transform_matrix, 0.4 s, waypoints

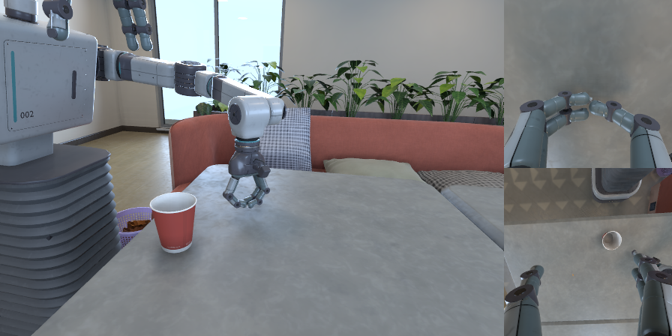R 552 -307 1133, 0 0 -100, 0 100 0, 126, tips 0 -75 146, 12 74 147, -12 74 147. L 681 -31 768, 0 0 -100, -75 -66 0, 0, tips 0 10 130, 12 -6 130, -12 -6 130. Camera 805 -655 1093, -17 93 -33, 98 18 2
right matrix: -1.000 0.000 -0.002 0.552 0.000 1.000 0.000 -0.307 0.002 0.000 -1.000 1.133; gripper: 0.126; thumb: 0.000 -0.075 0.146; index: 0.012 0.074 0.147; middle: -0.012 0.074 0.147
left matrix: 0.660 -0.751 0.003 0.681 -0.751 -0.660 -0.001 -0.031 0.002 -0.002 -1.000 0.768; gripper: 0.000; thumb: 0.000 0.010 0.130; index: 0.012 -0.006 0.130; middle: -0.012 -0.006 0.130

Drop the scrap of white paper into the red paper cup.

left matrix: 0.657 -0.750 0.075 0.654 -0.747 -0.661 -0.069 -0.066 0.102 -0.010 -0.995 0.851; thumb: 0.000 0.009 0.129
